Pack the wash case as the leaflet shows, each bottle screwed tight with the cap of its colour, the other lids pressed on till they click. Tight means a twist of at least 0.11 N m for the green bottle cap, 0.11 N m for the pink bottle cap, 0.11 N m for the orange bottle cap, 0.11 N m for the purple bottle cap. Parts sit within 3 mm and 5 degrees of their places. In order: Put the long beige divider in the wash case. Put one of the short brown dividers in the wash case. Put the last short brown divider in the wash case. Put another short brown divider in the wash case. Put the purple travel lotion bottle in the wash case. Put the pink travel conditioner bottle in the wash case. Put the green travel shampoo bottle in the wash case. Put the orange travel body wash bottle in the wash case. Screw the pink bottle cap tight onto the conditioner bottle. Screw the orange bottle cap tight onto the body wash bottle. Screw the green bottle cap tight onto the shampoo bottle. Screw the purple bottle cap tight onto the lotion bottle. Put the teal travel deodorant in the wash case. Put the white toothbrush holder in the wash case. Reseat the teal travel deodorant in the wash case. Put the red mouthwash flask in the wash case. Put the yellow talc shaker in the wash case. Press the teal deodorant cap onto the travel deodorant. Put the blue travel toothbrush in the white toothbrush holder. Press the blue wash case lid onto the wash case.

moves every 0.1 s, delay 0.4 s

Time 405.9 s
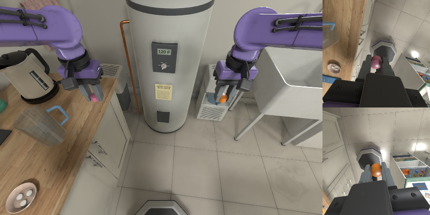C552 R552592328501600499600499499026e597515258 L447592329500600500600500500026e417508253 E500552

B533500500
B526500500
B519500500
B512500500
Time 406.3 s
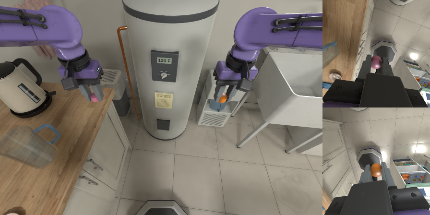C552 R552592328501600499600499499026e598515259 L447592329500600500600500500026e417508254 E500552

hold
B502500497
B504500491
B508500485
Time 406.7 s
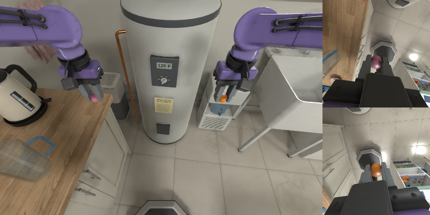C552 R552592328501600499600499499026e597515260 L447592329500600500600500500026e417508255 E500552

B511500478
B514500472
R502501501 B517499466
L501500500 B520499460
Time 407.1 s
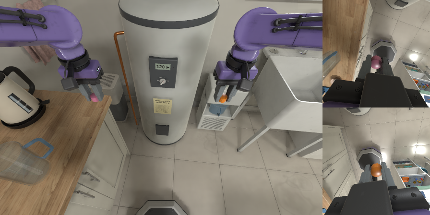C552 R552591329501600500600499499026e597515262 L447591329500600500600500500026e417508256 E500552

B523499455
L502500501 B526499450
B529498445
B532498439
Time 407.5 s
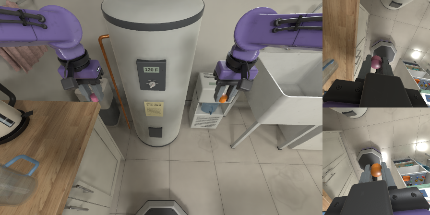C552 R553592328501600499600499499026e597515262 L447592329500600500600500500026e416508254 E500552

R501500501 B534498436
B536498432
B537497428
B539497424
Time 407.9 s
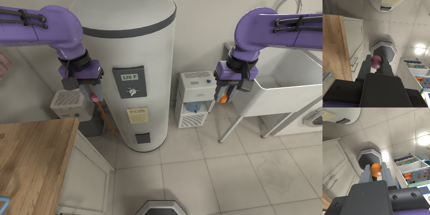C552 R553591328501600500600499499026e597515262 L448592329500600500600500500026e416508253 E500552

B541497422
B542497420
L501500501 B543496417
B544496415
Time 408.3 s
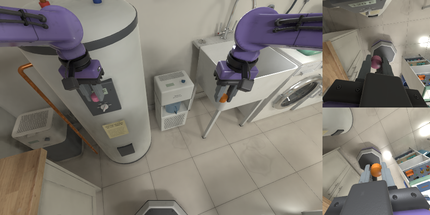C552 R553591328501600500600499499026e597515262 L448592329500600500600500500026e416508252 E500552

R502500499 B545496415
B545496415
B545496414
B545496414
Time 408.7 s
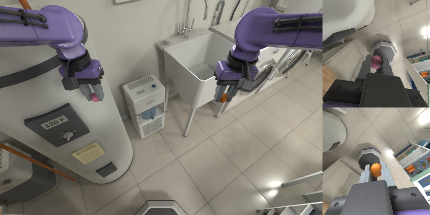C552 R553591328501600499600499499026e597515262 L448592329500600500600500500026e416508251 E500552

B545496415
B544496416
B543496418
B542496420
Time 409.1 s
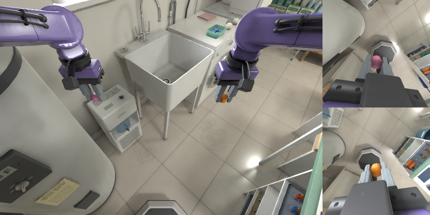C552 R553591328501600499600499499026e597515261 L448592329500600500600500500026e416508251 E500552

B541496423
B539497426
B537497430
B535497432
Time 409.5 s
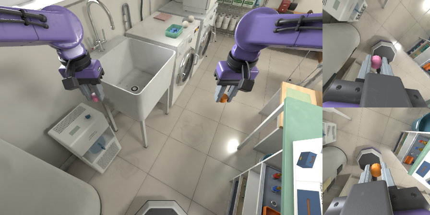C552 R553592328501600499600499499026e597515261 L448592329500600500600500500026e416508251 E500552

B533497436
B531497441
B529498447
B526498453
